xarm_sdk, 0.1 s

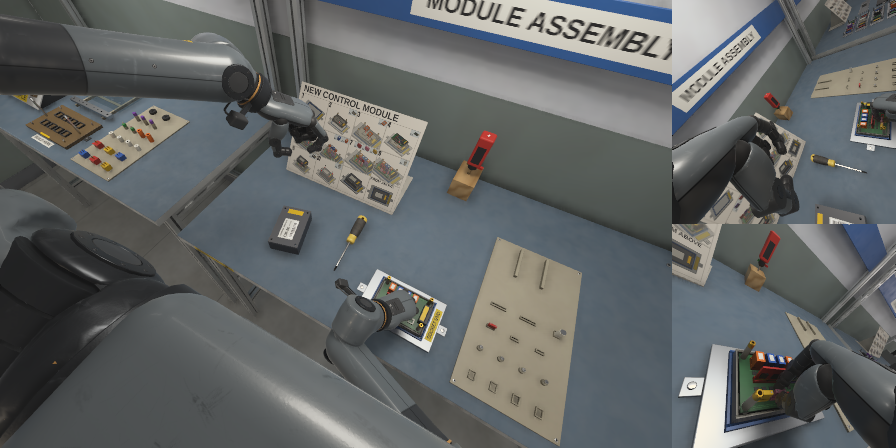R 395 22 906, 12 -5 -99, 79 -60 13, 0, tips 14 39 122, 24 52 125, 6 45 64, -14 43 57. L 487 329 1224, 0 0 -100, -76 65 0, 16, tips 18 -24 108, 26 -69 109, 6 -44 75, -13 -40 67. Base. Head 29 56. Camera 111 35 1649, 49 27 -83, 48 -88 0
right.set_servo_cartesian([395.0, 22.3, 906.4, 172.5, -1.9, 52.8])
right.set_gripper_position(0)
right.move_thumb(14.3, 39.4, 121.9)
right.move_index(23.9, 52.1, 124.8)
right.move_middle(5.6, 45.1, 63.7)
right.move_ring(-13.6, 42.9, 56.7)
left.set_servo_cartesian([486.5, 328.7, 1224.5, 180.0, -0.2, -130.3])
left.set_gripper_position(145)
left.move_thumb(17.7, -23.7, 107.7)
left.move_index(26.0, -69.2, 109.2)
left.move_middle(5.6, -43.9, 74.7)
left.move_ring(-13.1, -40.3, 66.9)
base.move(0.0, 0.0, 0.0)
head.move(28.9, 55.7)

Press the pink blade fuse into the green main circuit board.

right.set_servo_cartesian([394.0, 21.6, 901.7, 172.7, -1.5, 52.8])
right.set_gripper_position(2)
right.move_thumb(19.2, 55.4, 116.0)
right.move_index(22.4, 32.7, 115.3)
right.move_middle(5.6, 45.2, 63.6)
right.move_ring(-13.4, 42.2, 56.4)
left.set_servo_cartesian([487.6, 328.8, 1224.4, 179.9, -0.3, -130.3])
left.set_gripper_position(146)
left.move_thumb(17.8, -23.3, 107.7)
left.move_index(25.6, -68.6, 109.6)
left.move_middle(5.6, -43.9, 74.8)
left.move_ring(-13.1, -40.2, 67.0)
head.move(28.8, 55.7)
